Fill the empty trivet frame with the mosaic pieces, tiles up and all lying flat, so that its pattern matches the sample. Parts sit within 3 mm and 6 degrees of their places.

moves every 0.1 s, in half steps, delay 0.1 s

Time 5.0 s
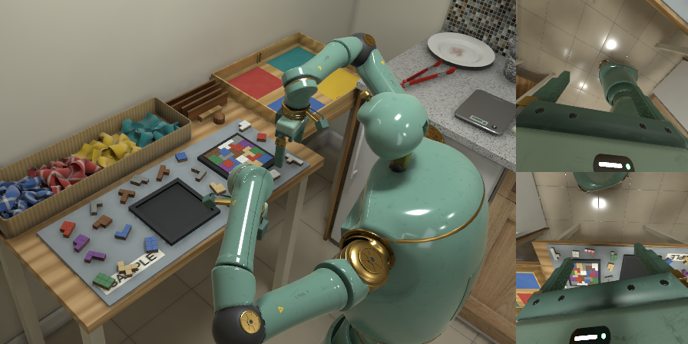C542 R536739540499600501454501411110e582688595 L508746457498600500546501589110e504711388

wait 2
B503502498
B506504496
B509506494
R500500500 L500500500 B511508492
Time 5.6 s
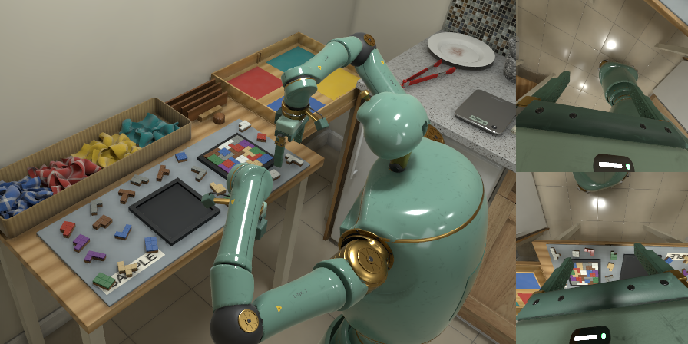C542 R535738540499600501453501412110e581688595 L507746457498600500547501588110e502711389

B514510490
B516512489
B519514487
B521515486
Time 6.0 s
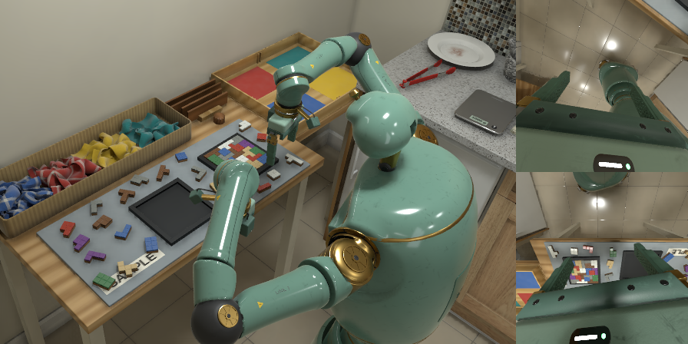C542 R529739542499600501451501413110e576688596 L498746460498600500550501587110e490711392

B523516485
B524517483
B526518482
B527519482
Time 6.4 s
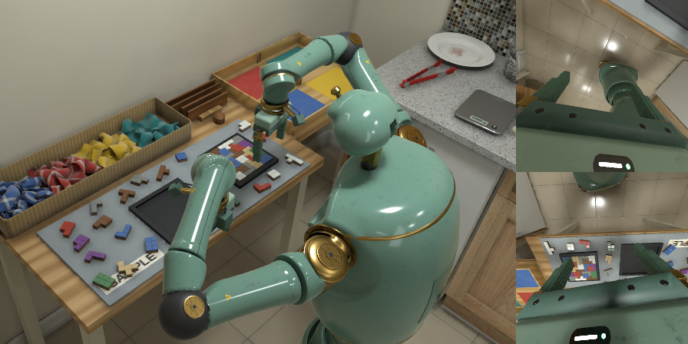C542 R522739544499600501447501415110e572688596 L488746463498600500553501585110e478711395

B527520481
B527520481
B528519481
B528519482
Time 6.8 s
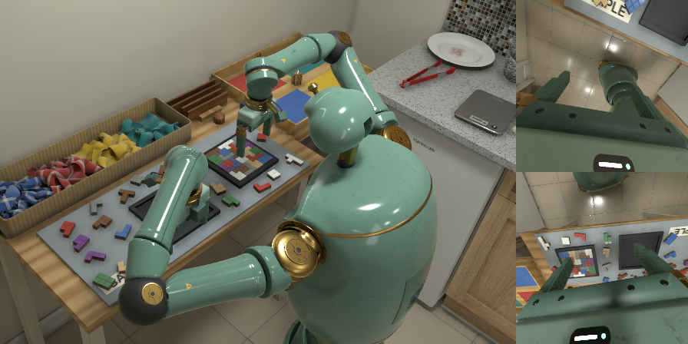C542 R512739547499600501443501418110e564688596 L473746469499600500558501582110e460711401

B527519482
B526518482
R501498499 B524517483
B523517484
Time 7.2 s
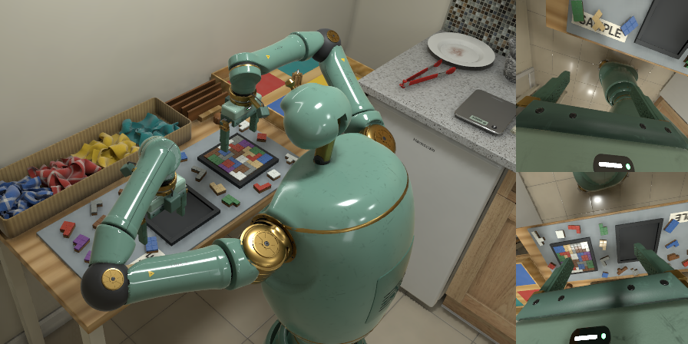C542 R502739551499600501438501421110e557688598 L459746475499600500562501579110e443711408

B521516486
B519514487
B517512488
L503498500 B515510490
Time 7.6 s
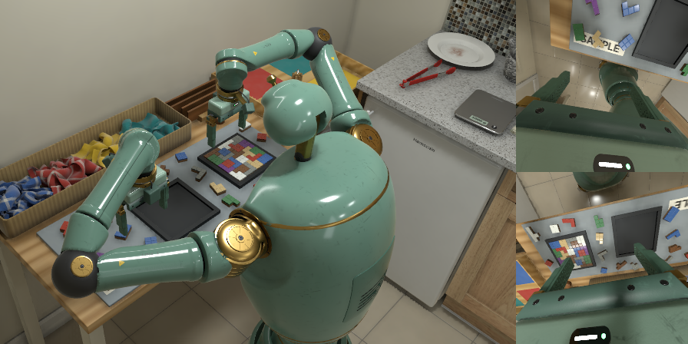C542 R494739555500600501435501424110e551688599 L448746480499600500565501576110e429711414

B512508492
B509506494
B506505496
hold
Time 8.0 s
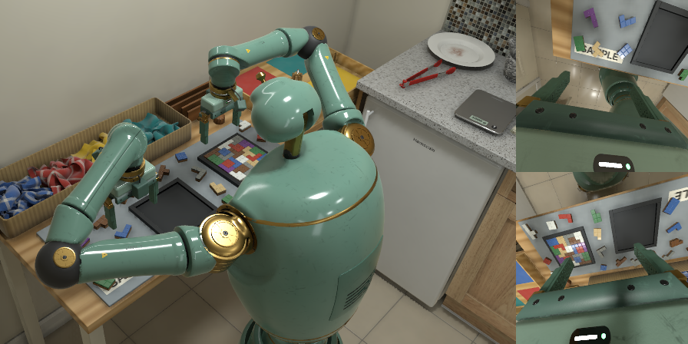C542 R489739558500600501433501426110e548688600 L442746484499600500567501574110e421711419

hold
hold
hold
hold
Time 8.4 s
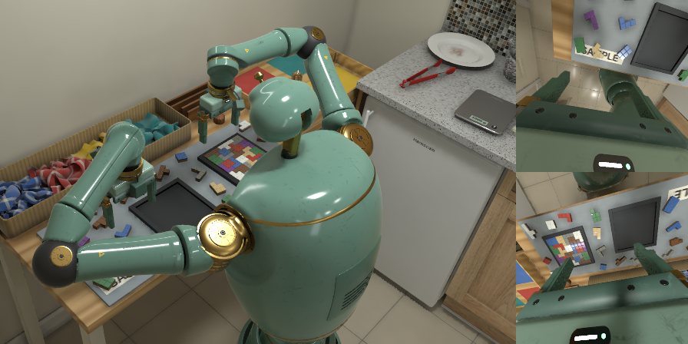C542 R489738558499600501433501426110e548688600 L442746484499600500567501574110e420711419

hold
hold
R504506513500506500460
R506514527500514500460
R509524540500522500460
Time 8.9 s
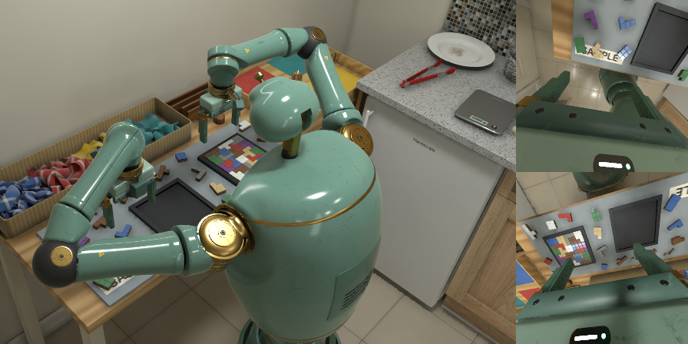C542 R490740560500600501430501429077e549689601 L442746484499600500567501574110e420711419

R511530552500526500469
R515536562500532500500
R519540569500536500500
R522540572500538500500
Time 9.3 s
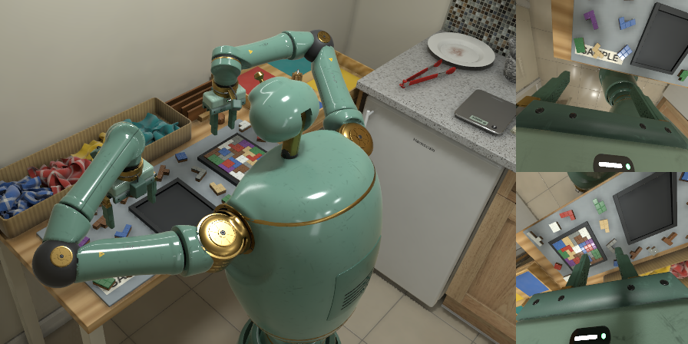C542 R492746571500600501417501444046e554693605 L442746484499600500567501574110e420711419

R520538573501536501500
R517540573503536500500
R517542573501538499500
R516540575500538500500
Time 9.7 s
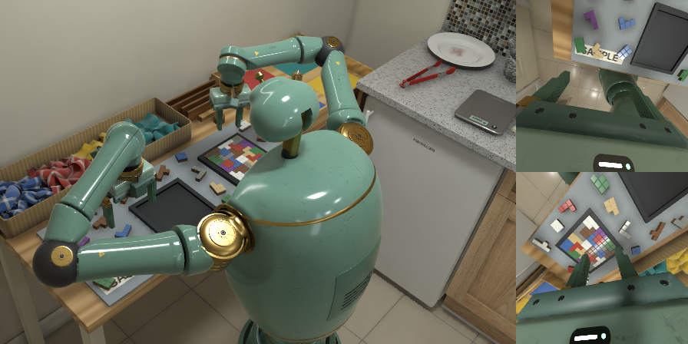C542 R496755586500600501405501468046e563700609 L442746484499600500567501574110e420711419

R517540573500538500500
R517538573501536501500
R517540573503536500500
R517540573501538499500
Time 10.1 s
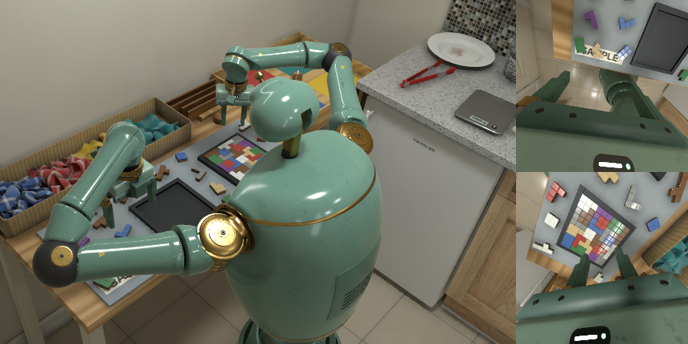C542 R500764602500600501400500494046e570706612 L442746484499600500567501574110e420711419

R517540573500538500500
R517538573501536501500
R517538573503536500500
R516538575501538499500
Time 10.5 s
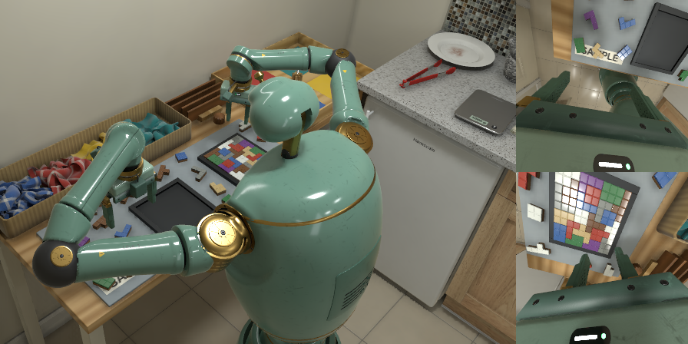C542 R503772617501600501402501521046e575711613 L442746484499600500567501574110e420711419

R514538573500538500500
R514540573501538501500
R514538573501536501500
R516534569501534501500
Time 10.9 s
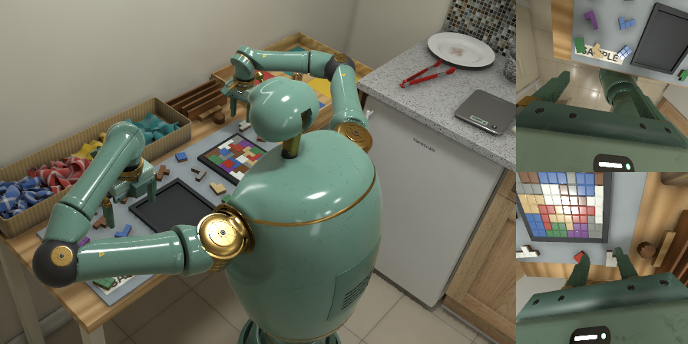C542 R507781633501600500412501548046e576716614 L442746484499600500567501574110e420711419

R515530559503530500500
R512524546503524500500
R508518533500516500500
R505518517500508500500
